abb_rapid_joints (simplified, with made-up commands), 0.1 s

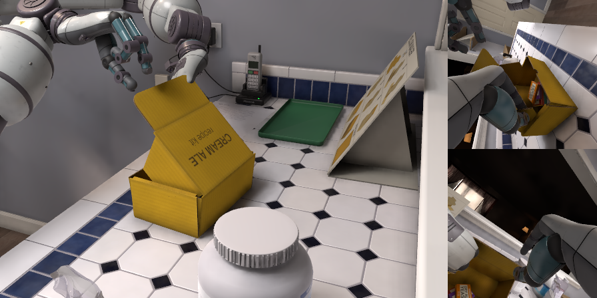R joints 80 11 -67 125 -22 -115 58, 653 88 264, 67 -18 -73, 73 -8 68, 17, tips 21 32 153, 23 84 155, 9 54 93. L joints 105 66 -92 110 102 -30 -69, 734 212 124, 61 -9 -78, 4 100 -9, 0, tips 21 -44 152, 26 -61 154, 9 -56 79. Torso joints 488. Base. Camera 1149 -580 474, -39 82 -41, 90 43 0
T_ROB_R: MoveAbsJ [80.3,11.5,-67.1,125.2,-21.9,-115.0,57.8], v10, fine, tool0;
T_ROB_R: g_MoveTo 16.9;
T_ROB_R: Set_thumb [21.4,32.0,153.1];
T_ROB_R: Set_index [22.7,84.0,155.0];
T_ROB_R: Set_middle [8.8,54.5,92.7];
T_ROB_L: MoveAbsJ [105.3,65.8,-91.6,110.5,101.6,-30.3,-69.1], v10, fine, tool0;
T_ROB_L: g_MoveTo 0.0;
T_ROB_L: Set_thumb [20.8,-43.9,151.8];
T_ROB_L: Set_index [25.6,-61.0,153.9];
T_ROB_L: Set_middle [8.9,-55.9,78.6];
Set_torso [487.7];
Set_base [0.0,0.0,0.0];

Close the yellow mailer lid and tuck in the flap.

T_ROB_R: MoveAbsJ [79.7,11.0,-66.7,122.8,-21.4,-113.7,58.1], v100, fine, tool0;
T_ROB_R: g_MoveTo 17.0;
T_ROB_R: Set_thumb [21.3,31.9,153.1];
T_ROB_R: Set_index [23.0,83.6,154.8];
T_ROB_R: Set_middle [8.8,55.0,92.4];
T_ROB_L: MoveAbsJ [105.2,65.7,-91.6,110.3,101.8,-30.4,-69.2], v10, fine, tool0;
T_ROB_L: Set_thumb [24.4,-59.2,146.7];
T_ROB_L: Set_index [28.6,-47.1,148.0];
T_ROB_L: Set_middle [8.9,-56.4,79.0];
Set_base [-0.2,0.0,0.0];
